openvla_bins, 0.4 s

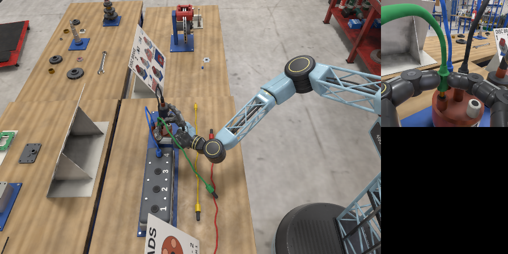R -134 -8 1214, -83 -37 41, 55 -66 51, 8, tips 0 -18 158, 30 94 176, 0 13 161, -30 94 176. Camera 1928, -3 -64 -77

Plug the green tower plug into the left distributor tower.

129 128 129 128 128 128 0 128 131 126 128 128 128 128 123 124 128 128 128
